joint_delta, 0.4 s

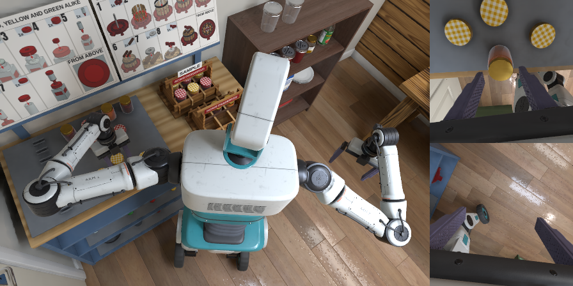R joints -60 56 82 132 -91 114 -140, 190 -484 1007, 0 0 -100, -50 -86 0, 128. L joints 74 119 -87 134 99 -84 54, 165 425 944, -17 -15 -97, 65 -76 1, 64. Torso joints 402. Base. Camera -311 116 2054, 48 -5 -88, 4 -100 8

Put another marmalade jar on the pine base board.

L490497479500483524501500
